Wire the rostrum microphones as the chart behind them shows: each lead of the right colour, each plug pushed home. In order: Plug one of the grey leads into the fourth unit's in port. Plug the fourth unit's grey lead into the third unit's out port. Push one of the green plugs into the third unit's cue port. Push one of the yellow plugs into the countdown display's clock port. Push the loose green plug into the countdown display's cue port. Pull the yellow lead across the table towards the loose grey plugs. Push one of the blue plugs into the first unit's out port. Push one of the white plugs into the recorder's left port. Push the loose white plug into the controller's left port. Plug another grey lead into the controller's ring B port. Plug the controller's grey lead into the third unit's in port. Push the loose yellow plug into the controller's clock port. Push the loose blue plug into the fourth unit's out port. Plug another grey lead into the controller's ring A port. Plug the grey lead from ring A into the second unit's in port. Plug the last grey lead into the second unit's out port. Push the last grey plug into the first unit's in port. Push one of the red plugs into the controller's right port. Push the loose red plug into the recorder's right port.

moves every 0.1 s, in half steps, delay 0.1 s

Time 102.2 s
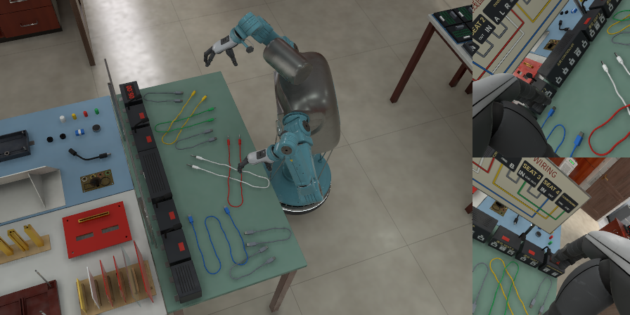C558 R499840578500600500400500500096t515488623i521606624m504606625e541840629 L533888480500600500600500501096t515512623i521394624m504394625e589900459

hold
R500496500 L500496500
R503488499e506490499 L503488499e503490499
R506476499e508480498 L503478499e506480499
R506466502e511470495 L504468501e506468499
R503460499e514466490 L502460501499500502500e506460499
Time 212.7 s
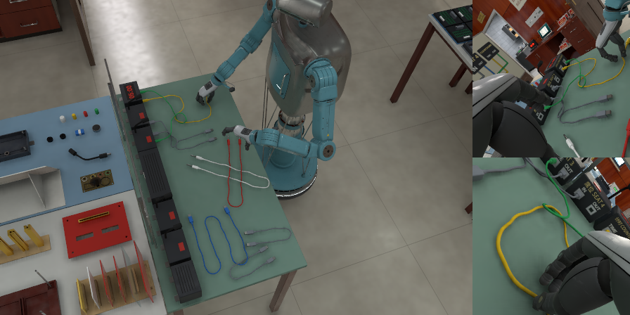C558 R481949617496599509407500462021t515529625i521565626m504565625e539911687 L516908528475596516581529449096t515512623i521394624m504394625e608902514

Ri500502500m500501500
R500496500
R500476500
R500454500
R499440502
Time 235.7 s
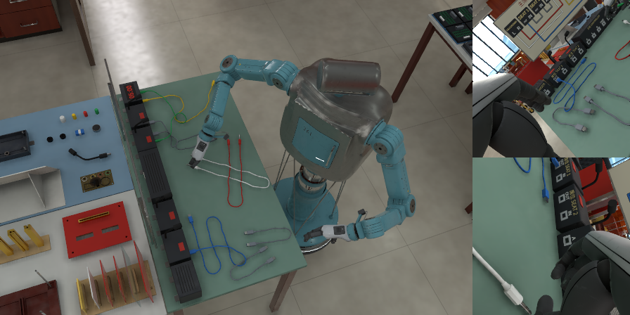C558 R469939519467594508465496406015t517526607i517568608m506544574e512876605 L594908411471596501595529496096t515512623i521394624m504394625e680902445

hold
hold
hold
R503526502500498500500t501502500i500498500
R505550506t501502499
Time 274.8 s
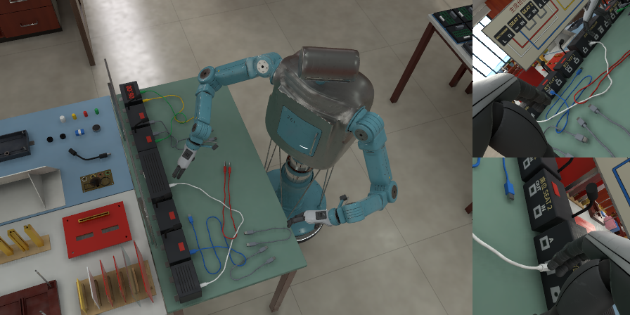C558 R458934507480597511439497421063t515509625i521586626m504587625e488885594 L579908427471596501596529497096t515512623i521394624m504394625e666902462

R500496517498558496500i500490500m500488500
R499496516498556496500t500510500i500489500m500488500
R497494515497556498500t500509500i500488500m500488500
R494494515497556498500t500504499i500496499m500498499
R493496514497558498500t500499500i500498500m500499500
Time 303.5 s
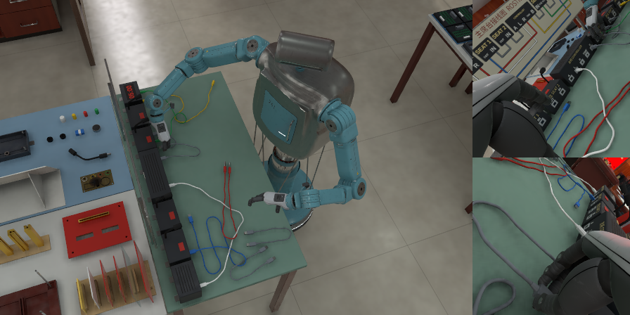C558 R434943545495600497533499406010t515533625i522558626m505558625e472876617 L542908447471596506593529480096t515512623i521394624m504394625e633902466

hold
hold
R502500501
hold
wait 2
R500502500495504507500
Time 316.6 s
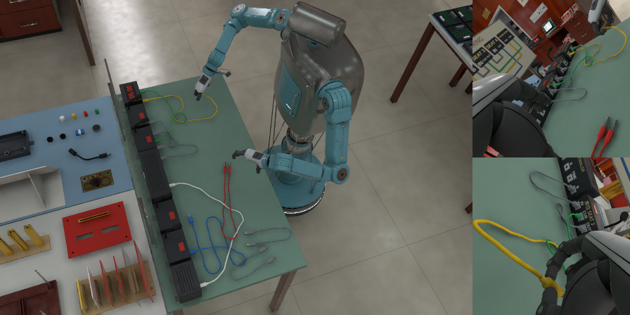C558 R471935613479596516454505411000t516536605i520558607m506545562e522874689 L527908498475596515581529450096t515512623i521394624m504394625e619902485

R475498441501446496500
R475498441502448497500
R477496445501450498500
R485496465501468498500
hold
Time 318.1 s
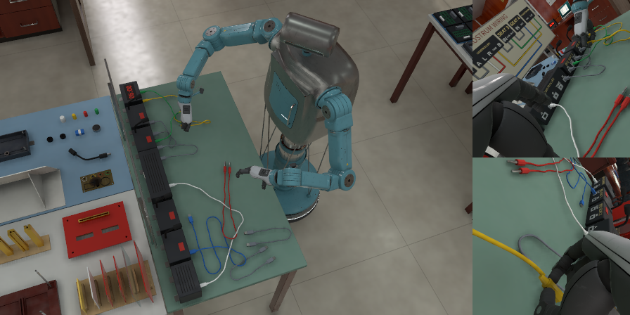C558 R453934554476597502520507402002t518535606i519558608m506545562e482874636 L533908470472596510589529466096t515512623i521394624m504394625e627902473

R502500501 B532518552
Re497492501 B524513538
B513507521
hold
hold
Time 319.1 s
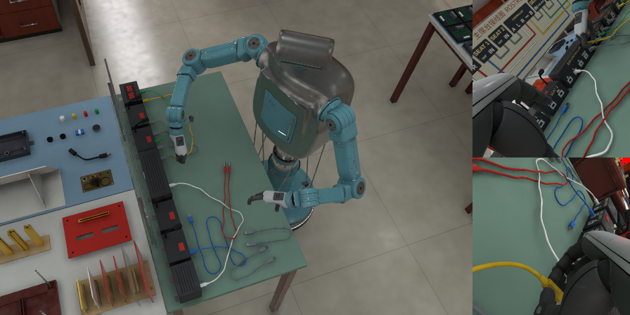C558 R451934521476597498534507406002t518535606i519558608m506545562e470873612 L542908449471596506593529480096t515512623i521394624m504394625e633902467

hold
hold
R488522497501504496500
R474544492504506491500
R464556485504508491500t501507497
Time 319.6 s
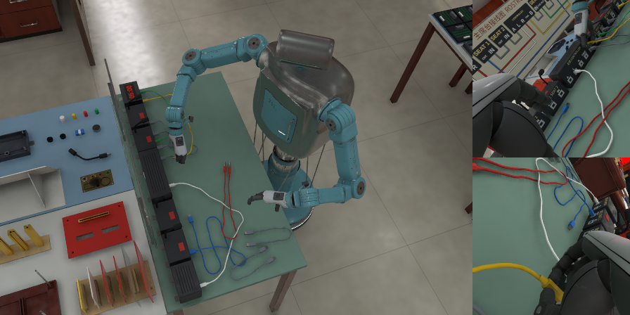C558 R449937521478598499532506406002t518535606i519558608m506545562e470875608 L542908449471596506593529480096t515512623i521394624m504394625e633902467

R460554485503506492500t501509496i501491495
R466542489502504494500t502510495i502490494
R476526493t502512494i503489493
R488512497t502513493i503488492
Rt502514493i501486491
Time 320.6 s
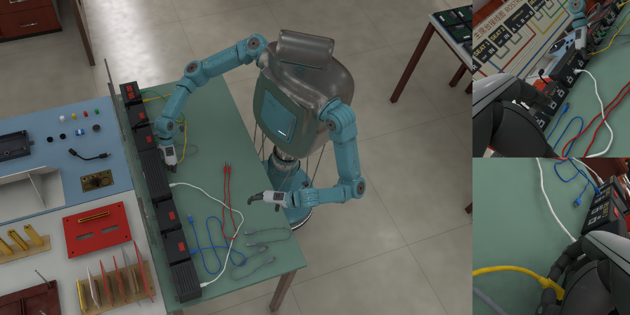C558 R441948518484599502529507405002t518535606i519557607m506545562e472878598 L542908449471596506593529480096t515512623i521394624m504394625e633902467

R494502501505524493500
R494502498505522496500
R494500498
R494500498
R494500498
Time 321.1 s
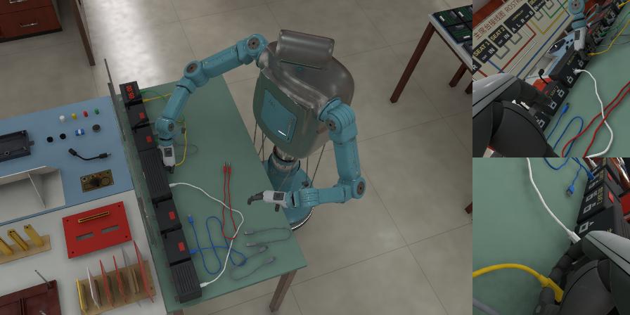C558 R440948518487599507517509402002t519535606i519558607m506545562e472878598 L542908449471596506593529480096t515512623i521394624m504394625e633902467

R495498497
R492498497
R492500497
R492500497t500507497
R491500499500502500500t500509496i501492496
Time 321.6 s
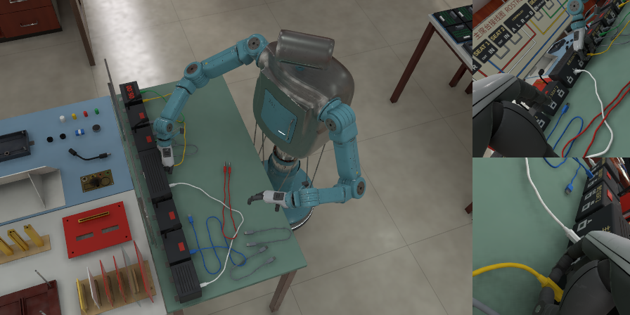C558 R439948517487599507517509402002t520535606i519557607m506545562e472878596 L542908449471596506593529480096t515512623i521394624m504394625e633902467

Rt500510495i501491495
Rt500512495i502490495
Rt500513494i502489494
R493498500t500514493i502487493
Ri501487492
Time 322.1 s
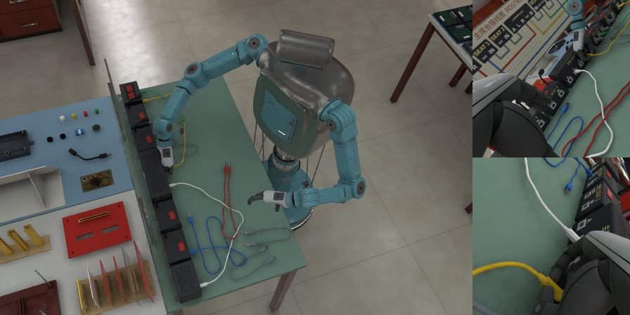C558 R438949517487599507516509402001t520536606i519557607m506545562e472878596 L542908449471596506593530480096t515512623i521394624m504394625e633902467

R497498501
R503498502
R509500504
R511500505t500512494i501488493
R508500503t501508496i500492495
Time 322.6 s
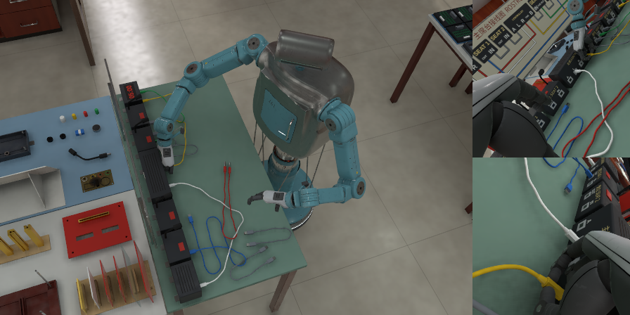C558 R439948518487599507516509402000t518536606i520557607m506545562e472878598 L542908449471596506593529480096t515512623i521394624m504394625e633902467

R504500501t501505498i500494497
hold
hold
hold
R497502501501488488500
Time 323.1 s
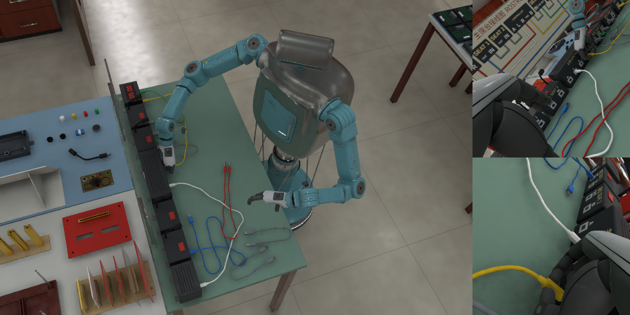C558 R440948518487599507516509402002t518535606i519558607m506545562e472878598 L542908449471596506593529480096t515512623i521394624m504394625e633902467

R496502499502480479500
R498498496500484486500t501507496i501493496
R498498496t501509496i502492496
R496500499t501508496
R494500498t501506498i501494497
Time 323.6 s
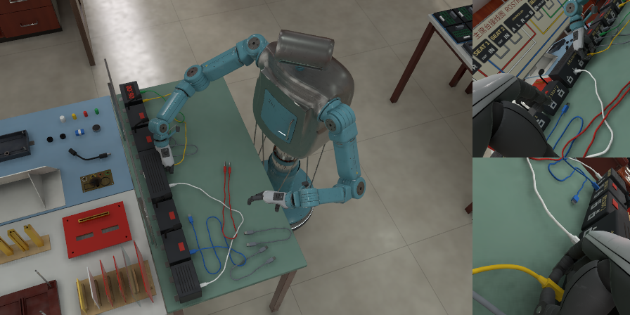C558 R440948518496600507527507404001t518535606i519558607m506545562e473878591 L542908449471596506593529480096t515512623i521394624m504394625e633902467

R494500498t501506497
R492500497
R492500497
R492498497
R491498499t501508497i502493496
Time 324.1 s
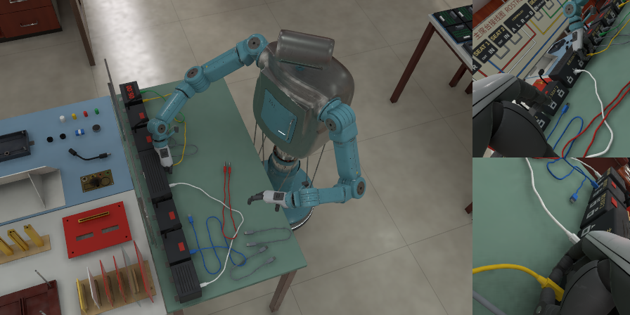C558 R439948517496600507527508404002t518535606i518557607m506545562e473878589 L542908449471596506593529480096t515512623i521394624m504394625e633902467

Rt501510496i502491495
Rt501511495i502490494
Rt501512493i502489493
R494500498501502503500t501514492i502487492
R489500498495500521500
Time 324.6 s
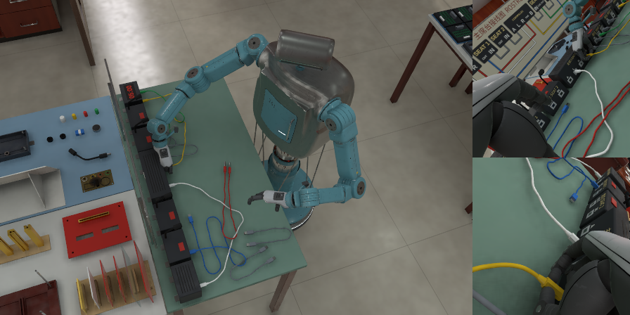C558 R438948517495600507527508404001t519535606i523557607m506545562e473878589 L542908449471596506593530480096t515512623i521394624m504394625e633902467

R485498497489498538500
R482496498489498538500e493498549
R479494498491498528500
R475494498494500520500
R474494499494500515500
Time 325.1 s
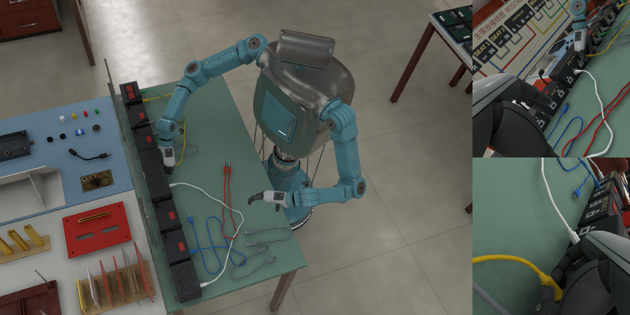C558 R436949516470595499528508404000t520536605i518557607m506545562e472878599 L542907449471596506593530480096t515512623i521394624m504394625e633902467

hold
hold
hold
R490496500t499507497i501493497
R500500500500500500500t500500501i500499500
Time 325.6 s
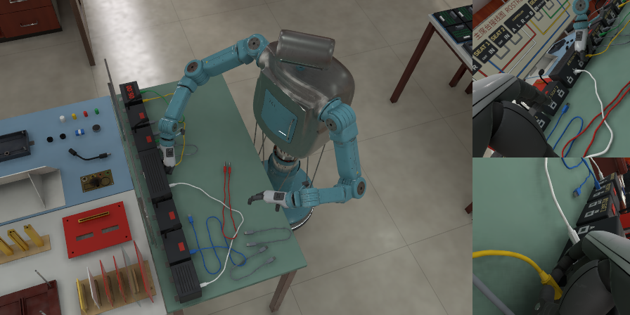C558 R435949516465594497528508404000t521536605i518558607m506545562e472879600 L542908449471596506593530480096t515512623i521394624m504394625e633902467

R500500500t500499500i500501500
R500496500500504500500t500499500i500501500
R509476501499518497500t500498500i500502499
R517454500499534494500i500502499
R521452497497548493500t500498499
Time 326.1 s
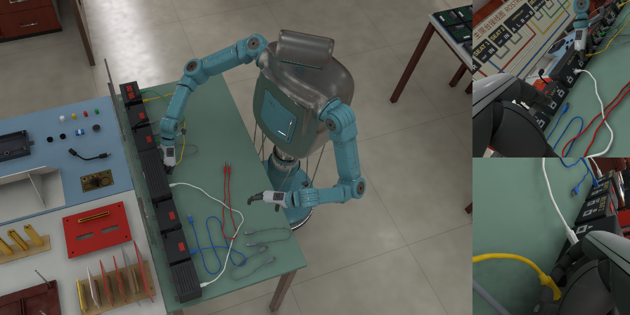C558 R437945516466594500520507402004t521533605i518560607m506545562e471877603 L542908449471596506593529480096t515512623i521394624m504394625e633902467

R519464496497556493500t499499500i500502500m500499505
R517476497497558491500t498499501i500502501m500498507
R515480496496558492500m500498508
R515484496495558494500t498499501m500500506
R513486495495558494500m500501505
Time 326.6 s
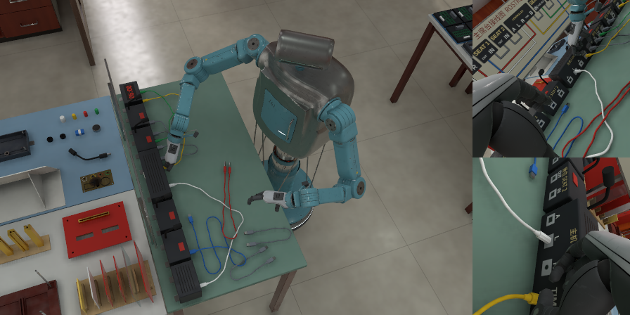C558 R442937516476596512470505405006t519532606i518563608m506543570e473880603 L542908449471596506593529480096t515512623i521394624m504394625e633902467

R513488495495558494500
R511488498495554497500m500500502e509512477
R508492498496534499500
hold
R500502500
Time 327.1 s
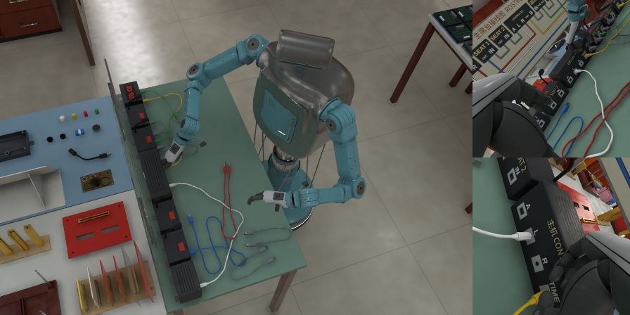C558 R445934515485598516434502425007t518531606i518563608m506543574e475883599 L542908449471596506593529480096t515512623i521394624m504394625e633902467

hold
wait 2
Rt500499501i499501502m500500501
Rt500493508i498510511m500501511
Rt501478517i499525517m499510531
Rt499465516i503536513m497538547
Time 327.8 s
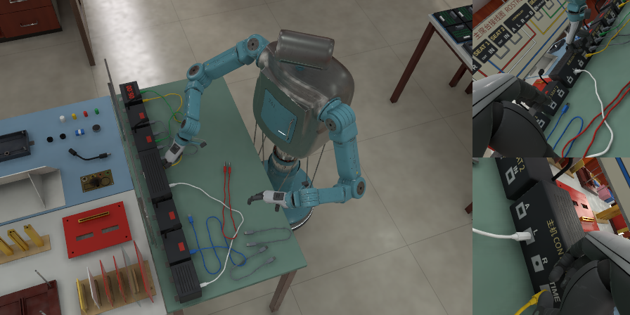C558 R445934515485598516434502425014t518527611i517569616m506543581e475883599 L542908449471596506593529480096t515512623i521394624m504394625e633902467

Rt498466508m498559538
Rt498478501i503515500m499553519
Rt498491499i502507499m500542504
Rt499496499i501505499m499532497
Rm499535494
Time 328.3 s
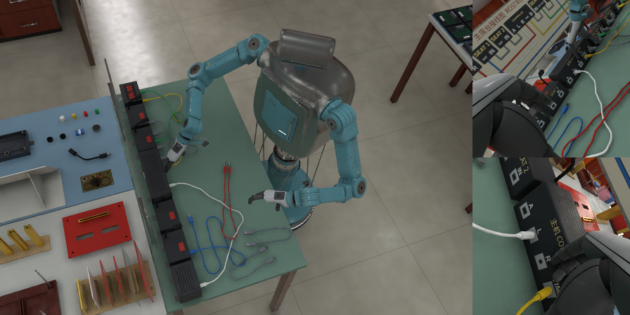C558 R447935517484598515435501424090t516489624i521603625m505584628e475884601 L542907449471596506593530480096t515512623i521394624m504394625e633902467

R485496490499512497500t499508501i500492501m499494498
R487492487498534496500t499514501i500486501m499488498
R490488486496552495500t500515501i500486501
R499490497493560495500t500512500i500490500m498494499
R506492502492562497500t500511500i500490500m499495500
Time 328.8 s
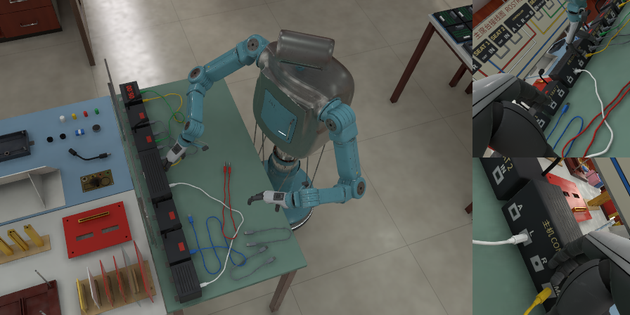C558 R447933514490598515418500443064t515503625i521591626m505572626e477886594 L542908449471596506593529480096t515512623i521394624m504394625e633902467

R511494498494560498500t500511500i500490500
R512492496493558500500t500511500i500490500e517508454
R512492496493558500500t500511500i500489500e516506455
R509494497494546501500t500511500i500488500
R507498497499524502500t500501500i500498500
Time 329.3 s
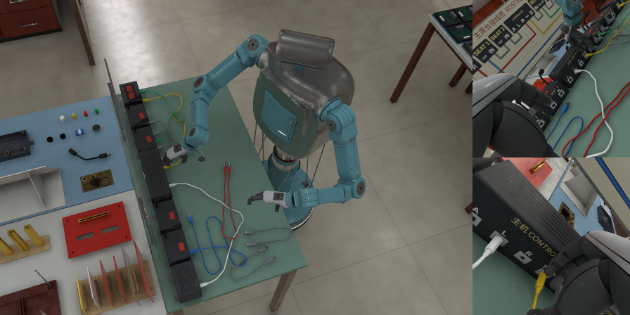C558 R450931514498599511400499494038t515519625i521575626m504567626e482889583 L542908449471596506593529480096t515512623i521394624m504394625e633902467

Rt501509498i500494498m500497498
Rt500503500i500496500m499500500
Rt500504500m500501500
Rt500505499i500497499m500499500 B500500503
Rt499500500i501500500m500501500 B501502515
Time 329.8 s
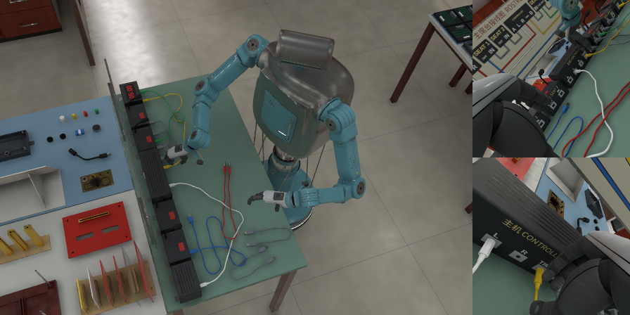C558 R450931514498599511400498500027t515526624i521567626m504567625e483889582 L542908449471596506593529480096t515512623i521394624m504394625e633902467

Rt499500500i500501500 B504505531
R501500498t500498501 B506508547
B507510558
B507511564
B507511564
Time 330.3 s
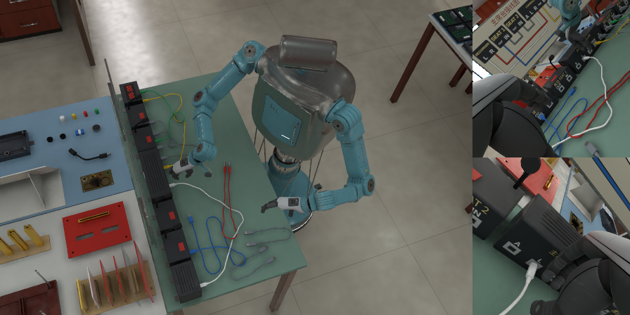C558 R460931488496599511401498484027t515526624i521568625m504568625e482889557 L561908439471596502595529495096t515512623i521394624m504394625e651902472

B507510559
B506509550
B504506536
B502503519
hold
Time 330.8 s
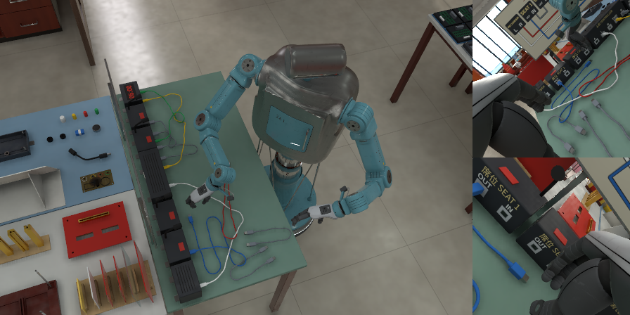C558 R478931460494599510406498465027t515526624i521568625m504568625e485889535 L586908430471595496595530513096t515512623i521394624m504394625e666902480

R499500502498500499500
hold
hold
hold
hold
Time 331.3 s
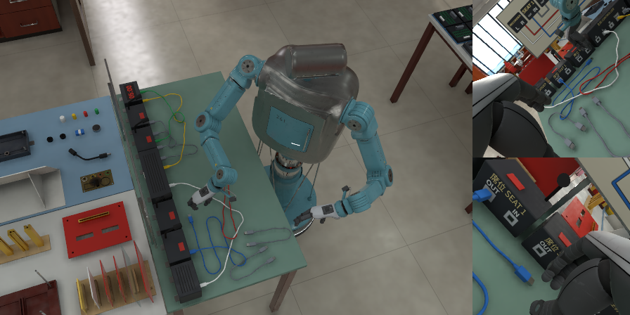C558 R478931460495599509406498465027t515526624i521568625m504568625e485889535 L586908431471596496595529513096t515512623i521394624m504394625e665902479

R481506485
R464514471
R459514465
R464512468
R479506481
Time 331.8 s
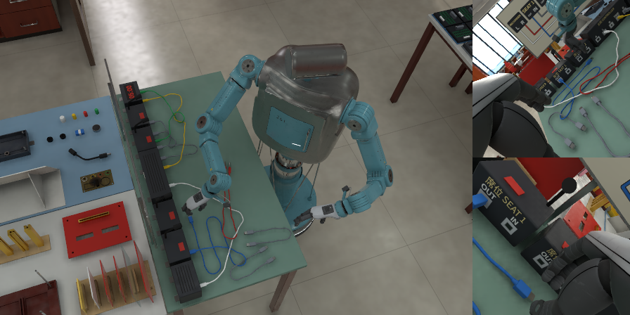C558 R470934454495599510406499465027t515526624i521568625m504568625e486887531 L586908431471596496595529513096t515512623i521394624m504394625e665902479

R492502494
hold
hold
R495526497500502500500t500502500i500498500m500498500
R491550496500504500500t500505499m500499500
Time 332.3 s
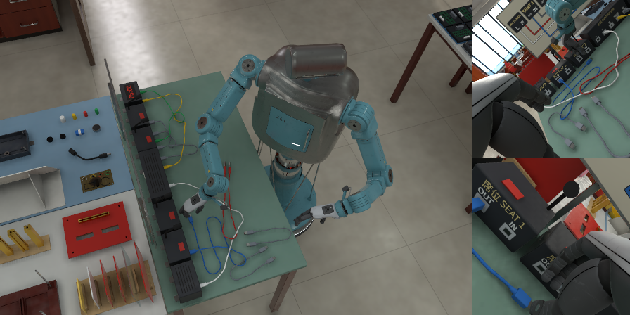C558 R469936453495599509406498466026t515526624i521567625m504567625e487887530 L586908431471596496595529513096t515512623i521394624m504394625e665902479

R492560497t500502500m500499500
R494554498500502500500
R496544499t500499500
R496532499
R496518499
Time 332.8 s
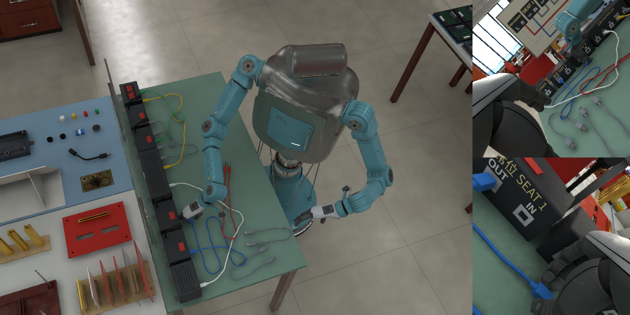C558 R468949452495599510405498468022t515528624i521566625m504564625e492889528 L586908431471596496595529513096t515512623i521394624m504394625e665902479

Rm500502501
R497504501t500502500i500498500m500499501
Rt500504500i500495500m500496500
Rm500495500
Rt500505500i501495500m500495500
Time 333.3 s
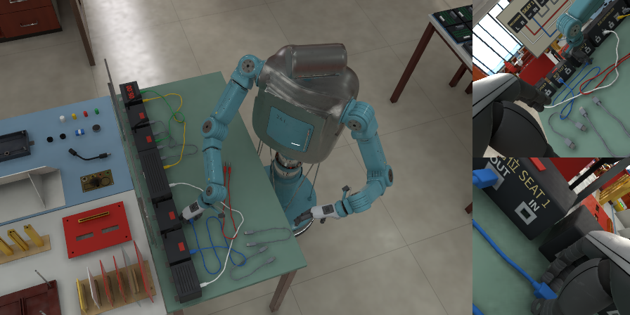C558 R467949452495599509405498468017t515530624i521562626m504561625e492889528 L586908431471596496595529513096t515512623i521394624m504394625e665902479

Rt500504500i500494500m500495500
Rt500499500i500494500m500499500
Ri500493500
Rt500506499i500495498m500497499
Rt501514496i500492496m500495498
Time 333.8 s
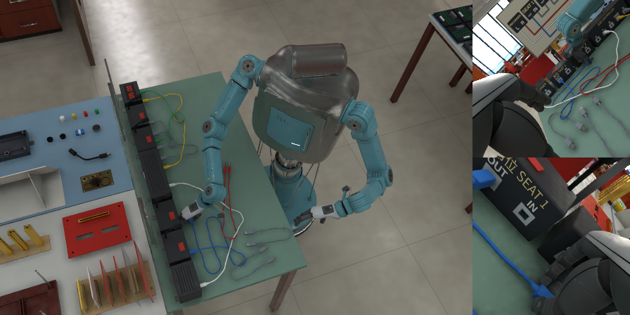C558 R467949452495599509405498468014t515530625i521558627m504559626e492889528 L586908431471596496595529513096t515512623i521394624m504394625e665902479

Rt502521494i499489495m500493497
Rt502520493
hold
Ri499488496m501493497
Rt502518494
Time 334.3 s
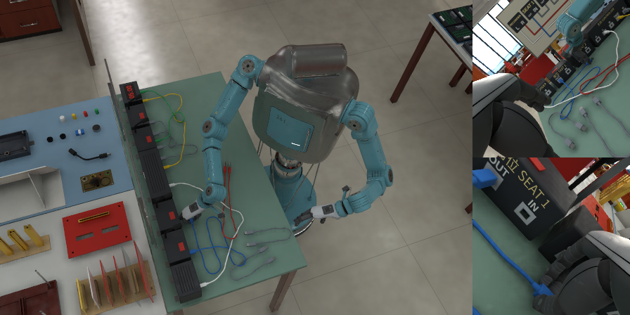C558 R467949452495599509405498468011t515533624i521559626m504558625e492889528 L586908431471596496595529513096t515512623i521394624m504394625e665902479

R502500501500498500500t502521492i499486494m501492496
R503476502500486500500t502525490i499484493m501491496
R505450503501472498500i500483493e458492530
R508442510501460498500e448490544
R513452521501450498500e442492560
